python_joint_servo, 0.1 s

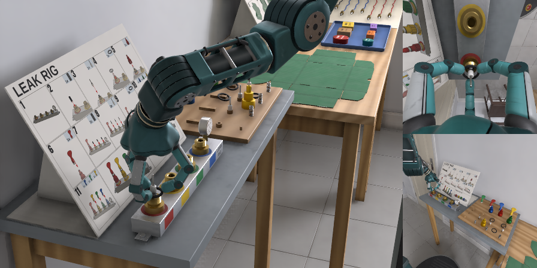R joints -44 29 57 -40 -85 -90, 459 269 50, 0 0 -100, -73 68 0, 28, tips 0 -20 135, 20 12 136, -20 12 136. Torso joints 842. Base. Camera 262 1167 605, 11 -90 -43, -99 -12 0
arm.servo_j([-0.771, 0.510, 0.996, -0.701, -1.487, -1.571])
arm.gripper.move(0.028)
arm.move_thumb(0.000, -0.020, 0.135)
arm.move_index(0.020, 0.012, 0.136)
arm.move_middle(-0.020, 0.012, 0.136)
torso.move(0.842)
base.move(0.000, 0.000, 0.000)

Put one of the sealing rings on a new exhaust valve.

arm.servo_j([-0.771, 0.513, 0.970, -0.702, -1.469, -1.554])
arm.gripper.move(0.013)
arm.move_thumb(0.000, -0.018, 0.134)
arm.move_index(0.018, 0.010, 0.134)
arm.move_middle(-0.018, 0.010, 0.135)
